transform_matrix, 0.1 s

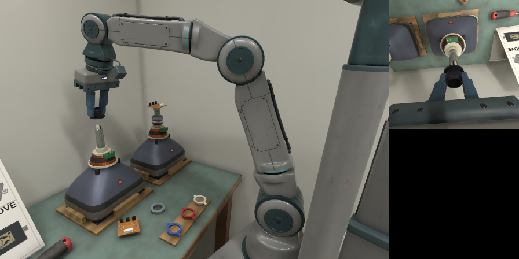R 515 278 1078, 24 8 -97, -30 95 0, 28. Camera -140 489 1247, 69 -64 -33, -67 -74 2
matrix: -0.922 -0.299 0.244 0.515 -0.288 0.954 0.081 0.278 -0.257 0.004 -0.966 1.078; gripper: 0.028

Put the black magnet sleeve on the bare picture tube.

matrix: -0.922 -0.299 0.245 0.515 -0.288 0.954 0.081 0.277 -0.258 0.004 -0.966 1.063; gripper: 0.000
